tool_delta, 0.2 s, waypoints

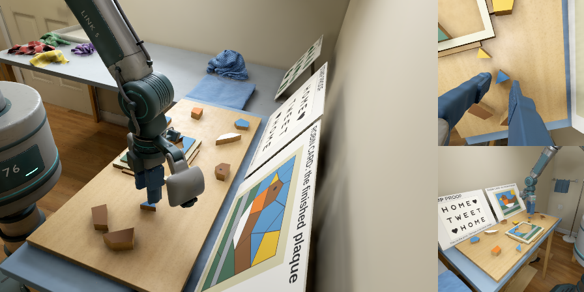R -107 475 454, 0 100 0, 65 0 -76, 38. Camera 554, 5 58 81, 100 -9 0

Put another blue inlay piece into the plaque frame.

R500501515500500501500
